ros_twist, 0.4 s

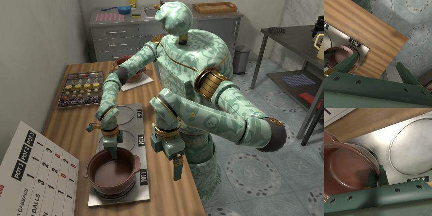R 508 150 66, 2 5 -100, -39 -92 -6, 8. L 400 422 253, 0 0 -100, 0 100 0, 110. Base. Camera 613 823 794, -35 -72 -60, -89 45 -1

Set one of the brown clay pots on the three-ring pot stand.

right_twist: {linear: {x: -0.003, y: 0.002, z: -0.014}, angular: {x: 0.00, y: 0.00, z: 0.00}}
right_gripper: {position: 0.000}
left_twist: {linear: {x: 0.000, y: 0.000, z: 0.000}, angular: {x: 0.00, y: 0.00, z: 0.00}}
left_gripper: {position: 0.110}
cmd_vel: {linear: {x: 0.000, y: 0.000}, angular: {z: 0.000}}
